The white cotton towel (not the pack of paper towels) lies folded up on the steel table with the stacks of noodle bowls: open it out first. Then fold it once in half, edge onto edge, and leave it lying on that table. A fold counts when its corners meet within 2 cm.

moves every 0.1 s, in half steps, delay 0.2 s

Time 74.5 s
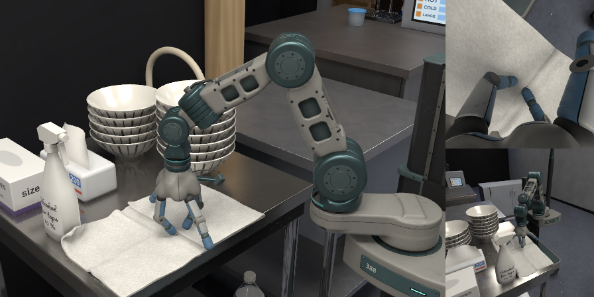C525 R475684532500600500419500441018t500482658i624500638m500519658r376500638e534578523

R506502505t500505500m500495500
R506502505t500505500m500495500
R505500503t500505500m500494500
Rt500505500m500494500
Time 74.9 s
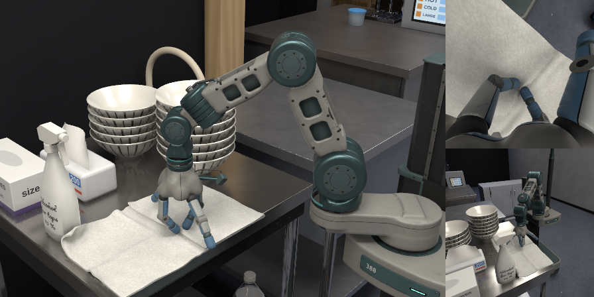C525 R476684533500600500419500441006t500488658i624500638m500513658r376500638e535578523

R502498501t500506500m500493499
R504488504m500497498
R507474508t500514492i499500501m500479488r503500502
R509466509t500524484i497500503m500463475r506500506
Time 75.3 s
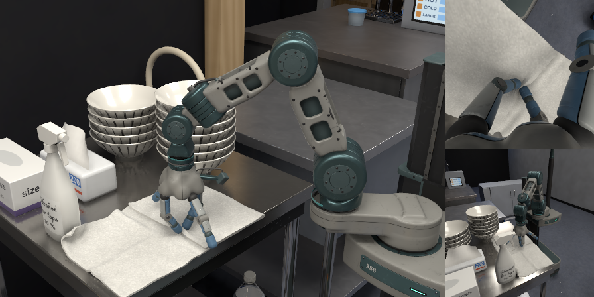C525 R477683533500600500419500441002t500491660i624500638m500512660r376500638e536578523

R507464508t500530477i494500505m500453462r507500506
R507464508i493500505r507500505
R507466508i493500505r507500505
R505480507i493500505r507500505
